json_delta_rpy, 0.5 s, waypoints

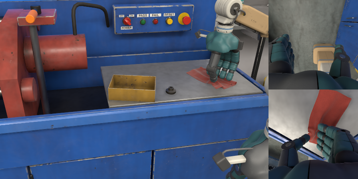R 439 -376 45, 0 -1 -100, -78 -63 0, 26, tips 0 -26 179, 43 26 183, 14 26 183, -14 26 183, -43 26 183. L 660 241 47, 0 0 -100, 0 -100 0, 156, tips 0 97 180, 43 -93 183, 14 -93 183, -14 -93 183, -43 -93 183. Camera 968 536 495, -18 -87 -46, -98 20 1

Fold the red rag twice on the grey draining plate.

{"right": {"position": {"x": 6.3, "y": 6.2, "z": -3.4}, "rotation": {"roll": -0.3, "pitch": 0.2, "yaw": 30.1}, "grip": 0.23, "thumb": {"thumb_x": 0.0, "thumb_y": -6.6, "thumb_z": 0.8}, "index": {"index_x": 0.0, "index_y": 3.1, "index_z": 0.4}, "middle": {"middle_x": 0.0, "middle_y": 3.1, "middle_z": 0.4}, "ring": {"ring_x": 0.0, "ring_y": 3.1, "ring_z": 0.4}, "little": {"little_x": 0.0, "little_y": 3.1, "little_z": 0.4}}, "left": {"position": {"x": 0.1, "y": 0.1, "z": -0.1}}}
